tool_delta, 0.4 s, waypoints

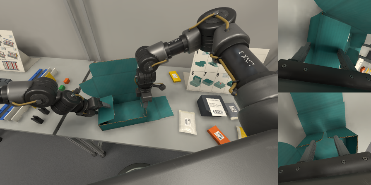R 28 557 369, 0 100 1, 21 1 -98, 51. L -199 552 315, 38 86 35, 87 -46 19, 76. Head -14 52. Camera 651, 0 79 62, 100 0 0

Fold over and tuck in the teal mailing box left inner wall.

R501500506499500500501 L493492527511500503496 E500500
